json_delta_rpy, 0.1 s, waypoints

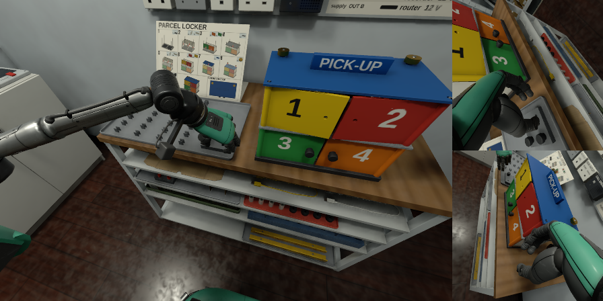R 452 -400 283, 0 1 -100, 50 87 1, 25, tips 15 27 125, 24 67 126, 6 67 125, -10 41 66, -21 39 60. L 476 154 108, 37 24 -90, -15 97 19, 38, tips 15 -20 124, 24 -72 125, 7 -74 125, -10 -40 66, -22 -39 59. Base. Head 15 40. Camera 141 23 481, 64 20 -74, 26 -96 -4

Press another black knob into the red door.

{"right": {"position": {"x": 0.2, "y": -0.1, "z": -0.1}, "rotation": {"roll": -0.1, "pitch": 0.2, "yaw": -0.6}, "thumb": {"thumb_x": 0.2, "thumb_y": 0.9, "thumb_z": -0.4}, "index": {"index_x": 0.0, "index_y": 0.2, "index_z": 0.0}, "middle": {"middle_x": 0.0, "middle_y": 0.2, "middle_z": 0.1}, "ring": {"ring_x": -0.1, "ring_y": -0.1, "ring_z": -0.3}, "little": {"little_x": 0.0, "little_y": -0.3, "little_z": 0.0}}, "left": {"position": {"x": 35.3, "y": 30.7, "z": -5.1}, "rotation": {"roll": -6.8, "pitch": 8.7, "yaw": 7.6}, "thumb": {"thumb_x": 0.1, "thumb_y": 0.0, "thumb_z": 0.0}, "ring": {"ring_x": -0.1, "ring_y": 0.0, "ring_z": -0.7}, "little": {"little_x": 0.4, "little_y": -0.1, "little_z": -0.5}}, "base": {"forward": -0.3, "left": 0.1, "turn_left": 0.0}, "head": {"pan": -0.4, "tilt": -0.2}}
